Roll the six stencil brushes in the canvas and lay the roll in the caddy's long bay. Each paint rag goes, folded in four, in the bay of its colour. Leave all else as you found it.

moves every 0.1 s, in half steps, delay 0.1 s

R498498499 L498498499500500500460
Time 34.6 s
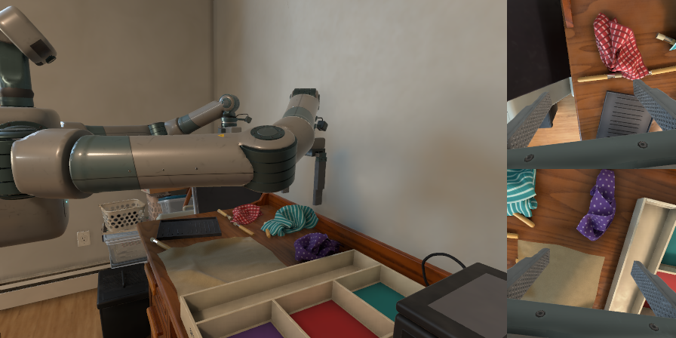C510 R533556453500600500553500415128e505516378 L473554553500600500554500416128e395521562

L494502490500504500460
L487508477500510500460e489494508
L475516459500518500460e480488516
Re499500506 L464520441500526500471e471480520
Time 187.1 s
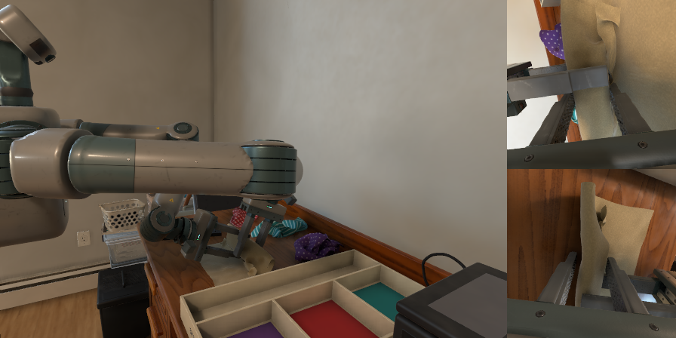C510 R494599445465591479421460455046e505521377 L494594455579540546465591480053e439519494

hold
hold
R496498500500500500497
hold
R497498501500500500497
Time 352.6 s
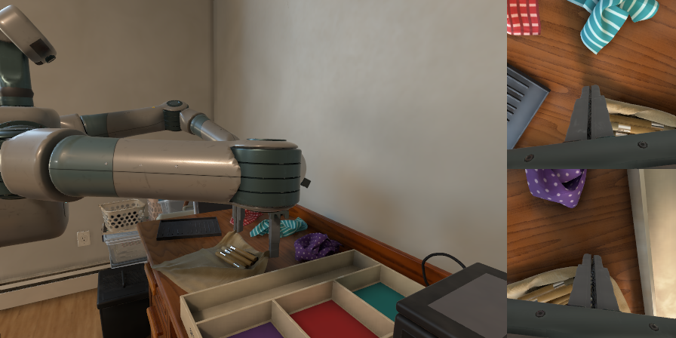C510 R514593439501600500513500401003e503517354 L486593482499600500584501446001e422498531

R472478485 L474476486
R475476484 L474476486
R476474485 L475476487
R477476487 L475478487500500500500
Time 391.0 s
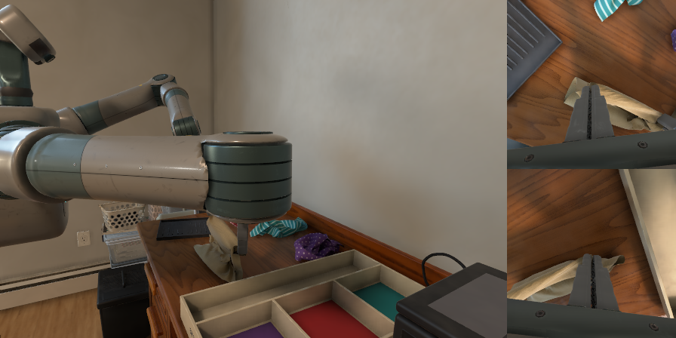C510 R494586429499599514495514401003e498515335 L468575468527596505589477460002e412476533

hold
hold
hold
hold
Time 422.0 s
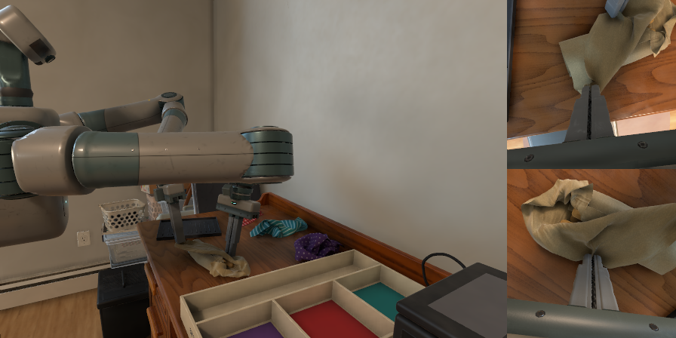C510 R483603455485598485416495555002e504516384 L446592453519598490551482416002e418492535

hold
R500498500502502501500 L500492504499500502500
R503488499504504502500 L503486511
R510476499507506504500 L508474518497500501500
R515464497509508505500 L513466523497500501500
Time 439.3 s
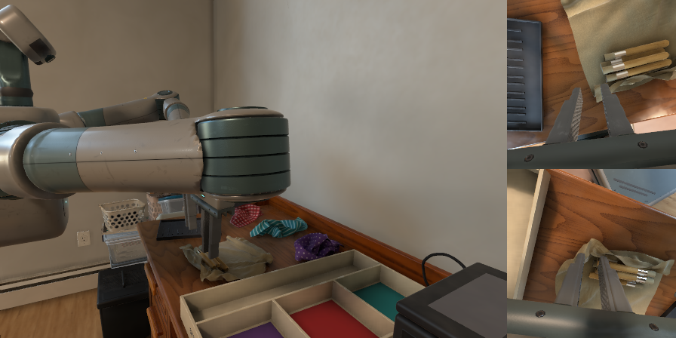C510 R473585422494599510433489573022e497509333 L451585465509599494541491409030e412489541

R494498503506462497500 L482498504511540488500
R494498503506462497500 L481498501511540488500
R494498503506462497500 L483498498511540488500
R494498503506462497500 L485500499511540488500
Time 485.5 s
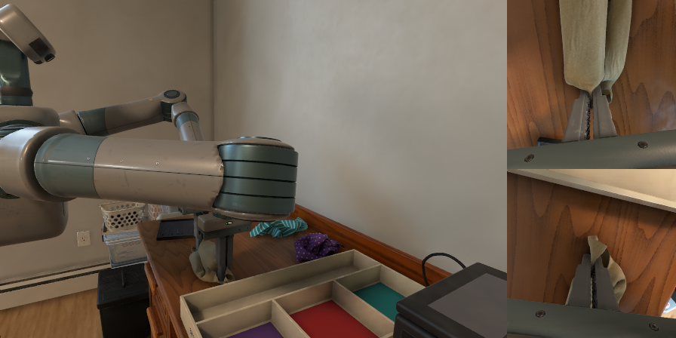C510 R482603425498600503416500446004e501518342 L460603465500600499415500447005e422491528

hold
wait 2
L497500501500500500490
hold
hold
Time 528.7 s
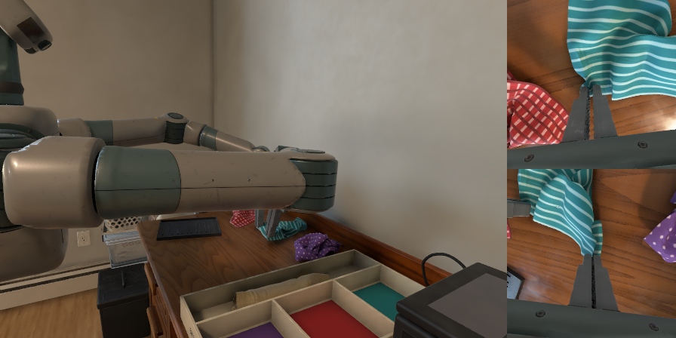C510 R513594473486596524552527419002e522525372 L505602514500600499538499408006e423511522

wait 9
R501500498
R500502496497502501500
R502504492496504500500
R501504489496506500500
R502504488496508498500
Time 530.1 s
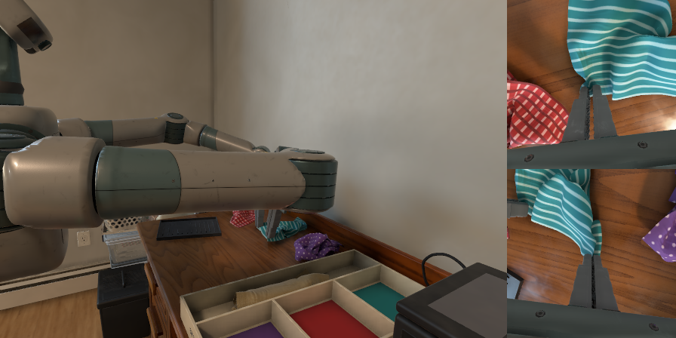C510 R514594472486597522550526418002e521525372 L505602514500600499538499408006e423511522

R502506488496508498500
R502506488494508499500
R505506487494508499500
R505506487494508499500
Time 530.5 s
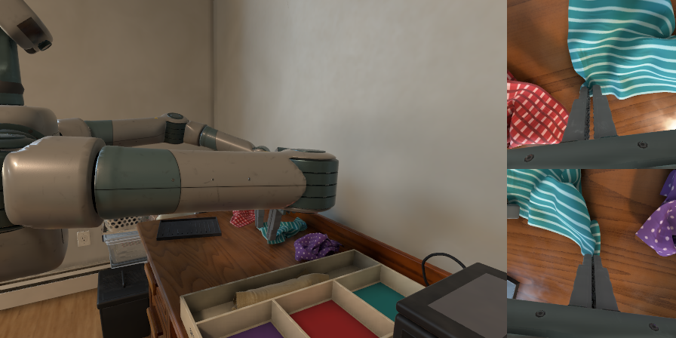C510 R514595470488597520546523414002e522524372 L505602514500600499538499408006e423511522

R503508486496508500500
R502508488496508500500
R502508488496508500500
R503506486495508497500
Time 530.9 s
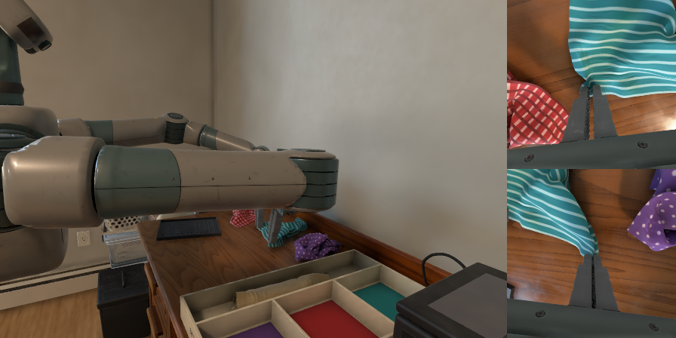C510 R515597468489598517542520411002e522524371 L505602514500600499538499408006e423511522

R503504486495506497500
R502504488496506500500
R502504492
hold
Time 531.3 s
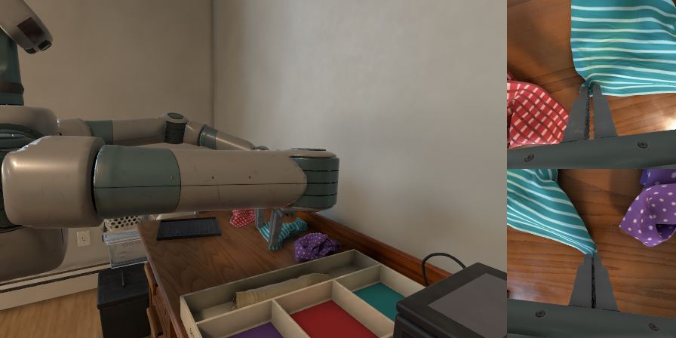C510 R516598466491598515538517409002e522524371 L505602514500600499538499408006e423511522

R499500497
hold
hold
hold
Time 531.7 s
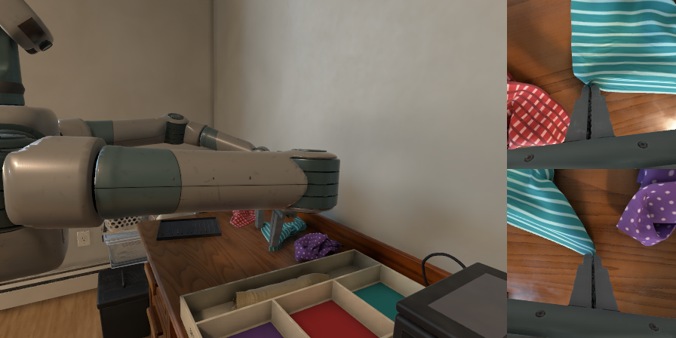C510 R516598466490598515538517409002e522524371 L505603514500600499538499408002e423511522

hold
hold
hold
R501490498498502495500 L496486498
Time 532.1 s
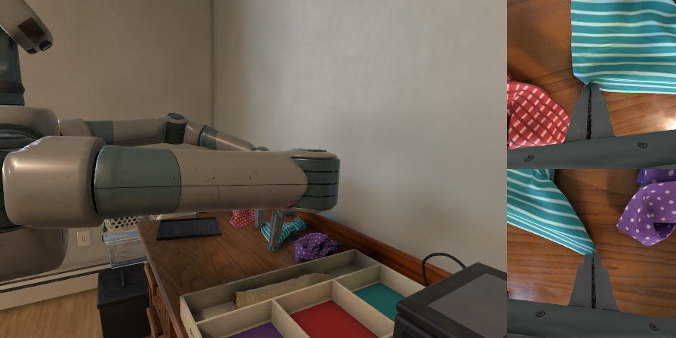C510 R516598466490598515538517409002e522524371 L505603514500600499538499408002e423511522

R501482498496504491500 L495470497497502501500
R500474500495504488500 L494456494
R498476499494504490500 L494452494496502500500
R500482500 L497466494498502499500
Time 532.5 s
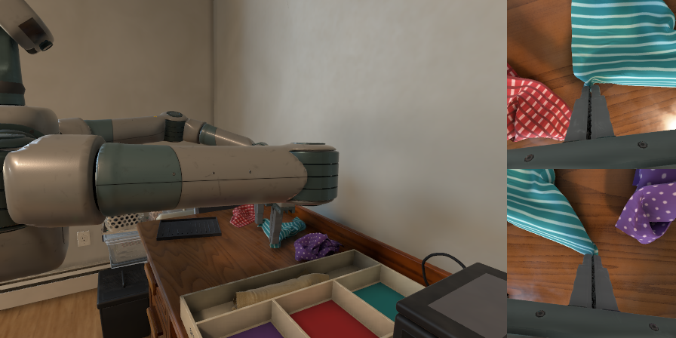C510 R516595466497599512536513408002e522520372 L505597513500600498537498407002e422509523

R500492500497502496500
hold
hold
hold
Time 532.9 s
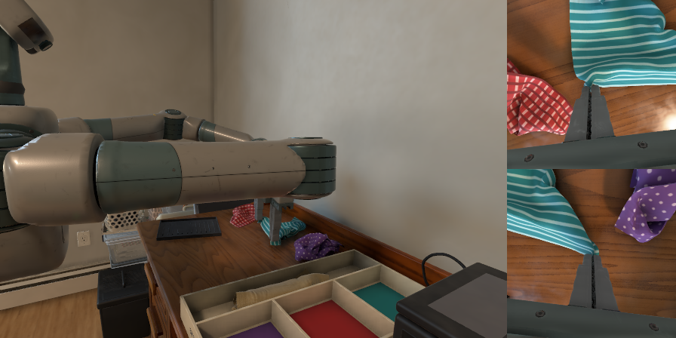C510 R516594466498599511536511407002e521519373 L505595513500600497537497407002e421508523

hold
L498498499
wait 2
R498488499 L496488498
R498476499 L495474497
R498454499497500501500 L493452496498500499500
R498438499496500500500 L489434494498502499500e491464500
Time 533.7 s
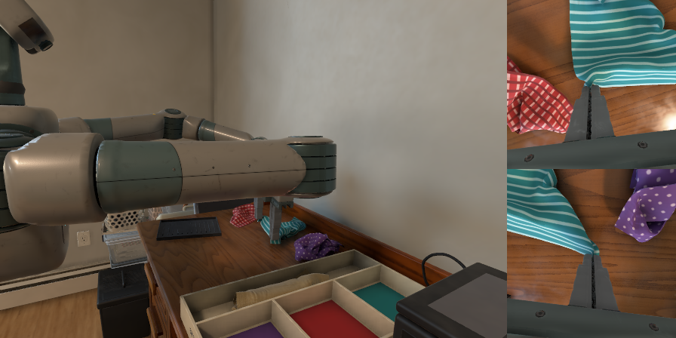C510 R516592466498599511536511407002e521518373 L504593513500600497537497407002e421507524

R499422497494502499500 L486418492498502499500
R501414494492502498500 L482408490498502499500
R502408492492502498500 L478406486
R502408492493500501500 L476406482498498499500
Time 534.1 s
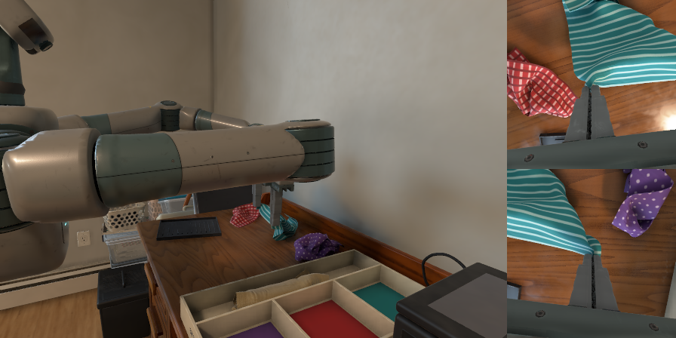C510 R517579466499600508535508407002e520511375 L502580512501600496536496407002e417499525

R500406487496496500500 L474404477500494500500e480450498
R497406480497492501500 L472398471500492500500e481442494
R494404474498488499500 L471402461499490502500e482442490
R490406467500488500500 L469408456499488502500
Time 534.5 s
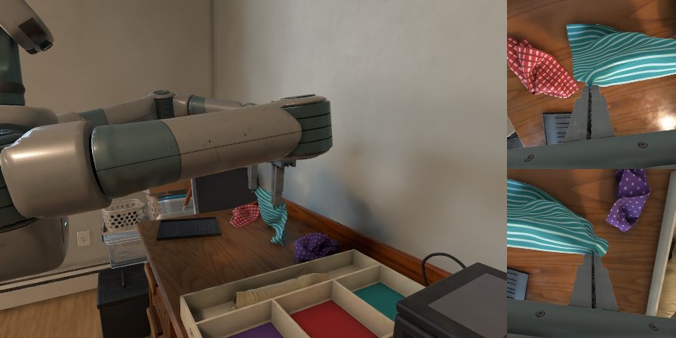C510 R517562464499600505537505407002e519501375 L498562509502600496538495408002e412489525

R486416463500488500500 L466422450499488502500
R484430459500488500500 L462436445500488500500
R478442454497488501500 L458450439500490500500
R472452446497490501500 L456456435499490502500e481464492
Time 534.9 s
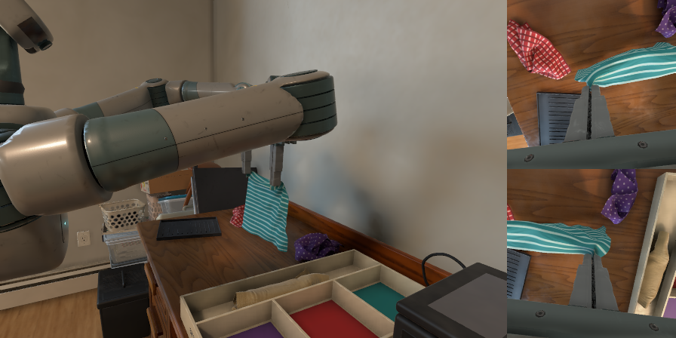C510 R515546457499600505545505411002e519491369 L491546499503600496546495411002e406478524

R466460436500492500500e507478449 L455464428499492502500
R463468423500492500500e509480437 L453470420499492502500
R460474419499492502500e509486437 L454476418500492500500
R459480421499492502500e508492439 L456480421
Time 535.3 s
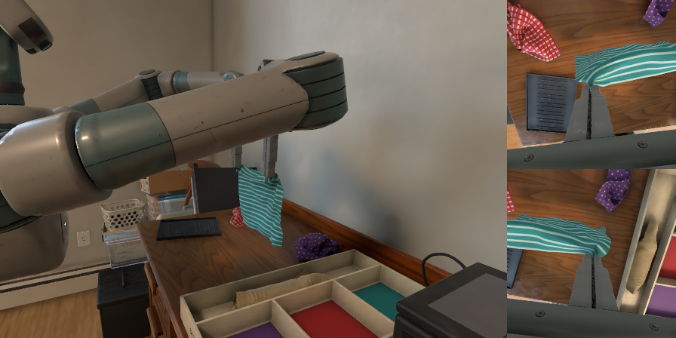C510 R509539445499600505550505414002e520487357 L483540485502600496551496414002e403471522

R463488434e507496449 L463486434499496502500
R470492450497496501500 L469492449499496502500
R481496469 L479496468
hold
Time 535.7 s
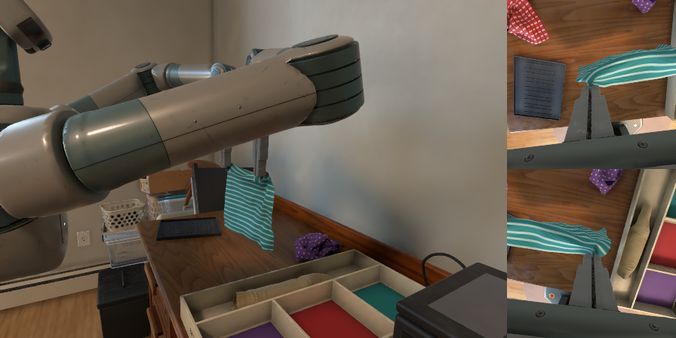C510 R503536434498600505553505415002e521486349 L477538474502600497553496416002e402467520

hold
hold
hold
hold
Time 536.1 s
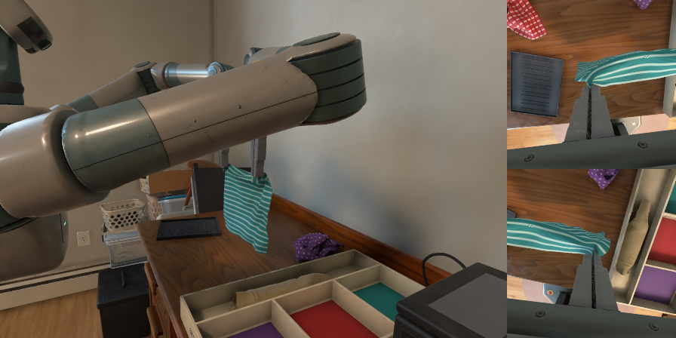C510 R502536433498600504553504415002e521486349 L476538473502600496554496416002e402467520

hold
hold
hold
hold
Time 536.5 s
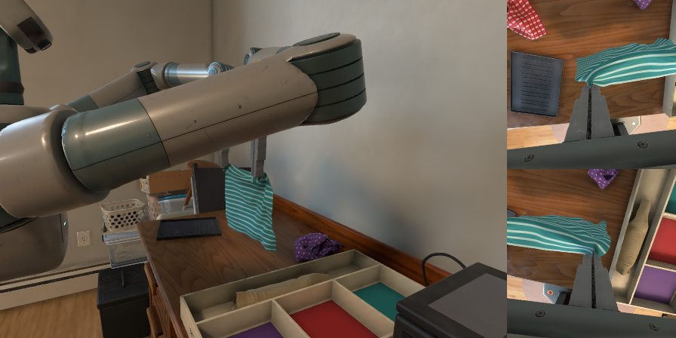C510 R502536433498600504553504415002e521486349 L476538473502600496553496416002e402467520

hold
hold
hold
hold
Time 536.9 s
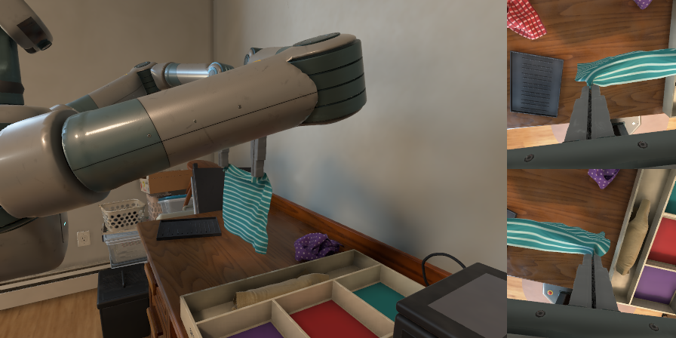C510 R502536433498600504553504415002e521486349 L476538473502600496553496416002e402467521

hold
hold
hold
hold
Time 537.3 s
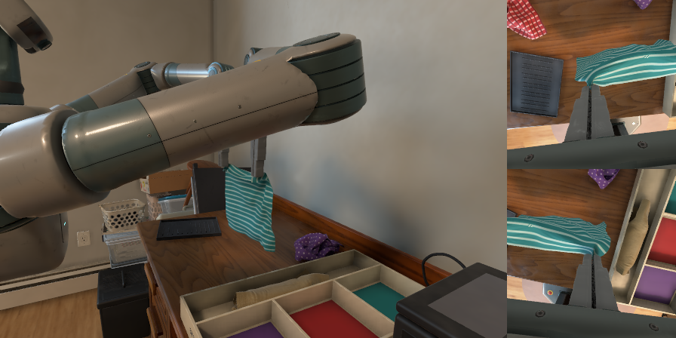C510 R502536433498600504553504415002e521486349 L476538473502600496553496416002e402467521

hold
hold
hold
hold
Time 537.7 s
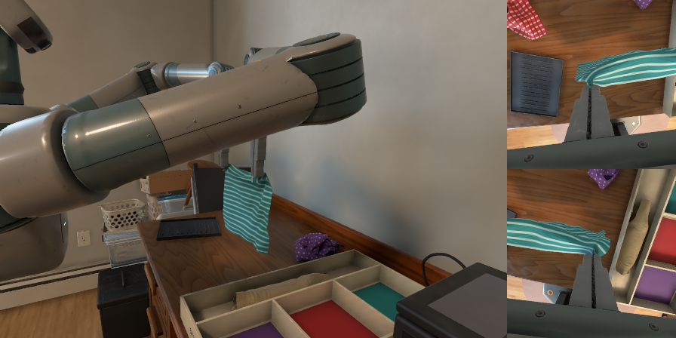C510 R502536433498600504553504415002e521486349 L476538473502600496553496416002e402467521

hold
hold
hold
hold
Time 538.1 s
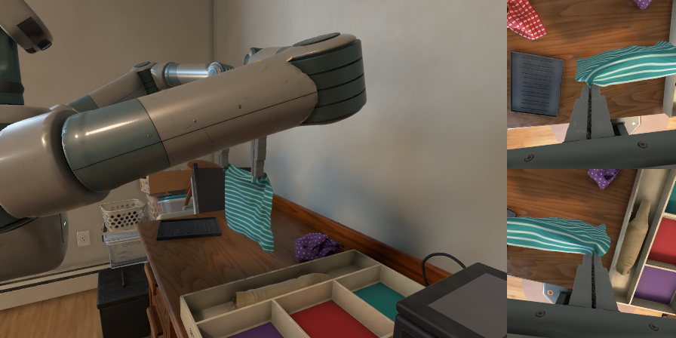C510 R502536433498600504553504415002e521486349 L476538473502600496553496416002e402467521

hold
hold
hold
R490498492 L490498492
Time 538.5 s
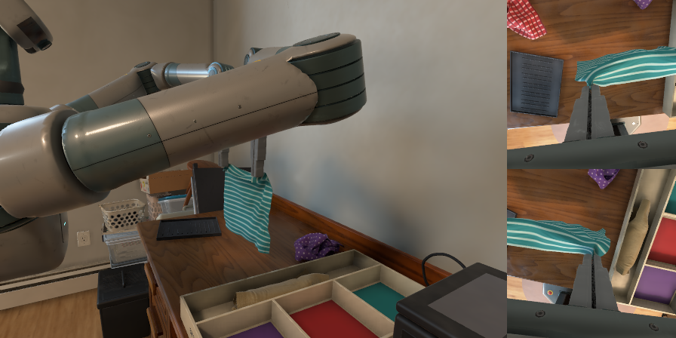C510 R502536433498600504553504415002e521486349 L476538473502600496553496416002e402467521

R481498485 L480498487
R465500476502498501500 L466498479
R453502470 L454498475
R444504465 L445500468498500499500
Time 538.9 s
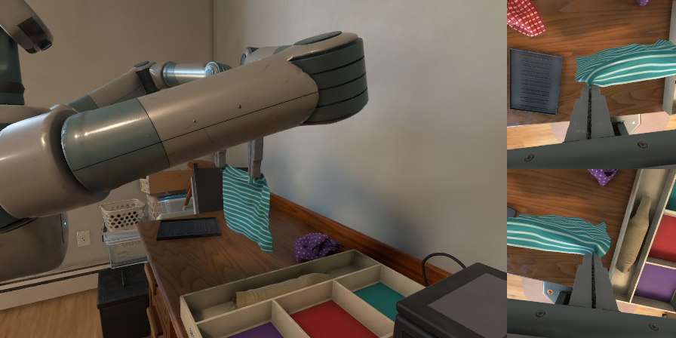C510 R499537431498600504553505415002e521486347 L473538471502600496553496416002e401467521

R439504462 L440502463
R437504461e498490483 L437504461e476488503
R440504460 L437504461
R441506458 L438506459
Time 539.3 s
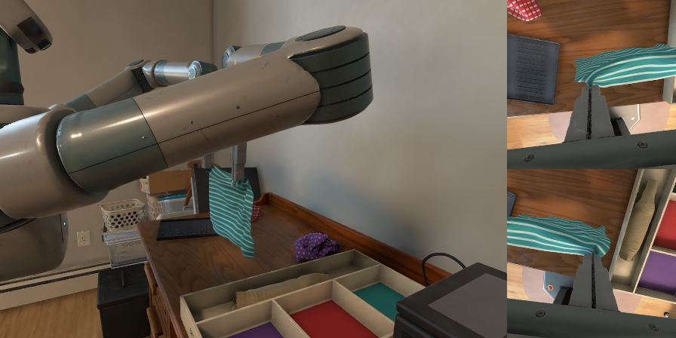C510 R487538424498600505554505416002e521484343 L461538464503600496553495416002e395464522

R440510460 L440510460
R439516462 L441514461
R439518462 L440518463
R444518465e497494496 L446520466
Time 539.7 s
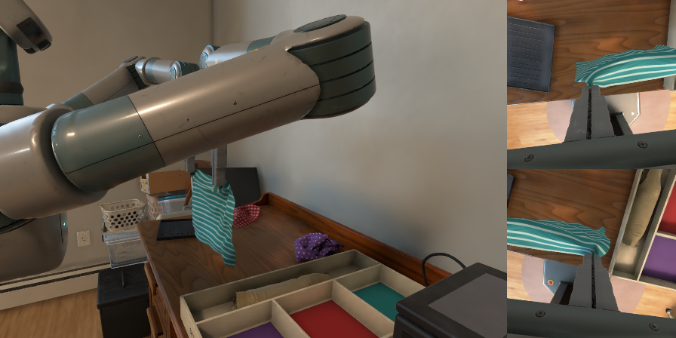C510 R478540417498600505554505416002e521484341 L452540458503600496553495416002e392463522

R451516469 L453518470
R462514474 L463514475e497492496
R472510480 L473510483
R485506490 L485506490
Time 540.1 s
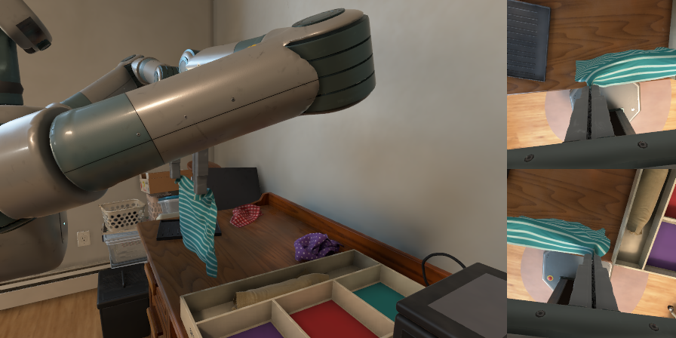C510 R469543412498600505554505416002e520482341 L443544453503600496553495416002e391461522

L491504495
R496500498
hold
hold
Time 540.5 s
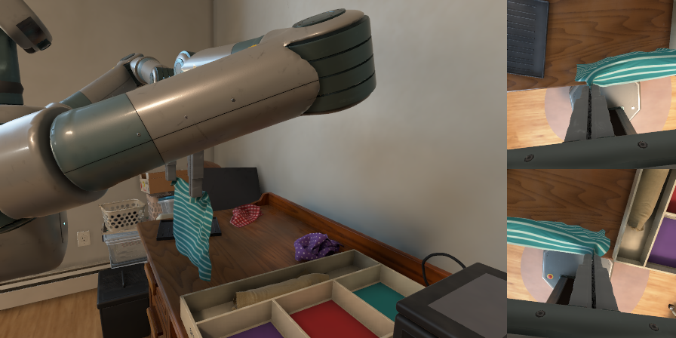C510 R467544410497600504554505416002e521482341 L441545451503600496553495416002e391461522

hold
hold
R507506504 L507506504
R515516510 L514514508
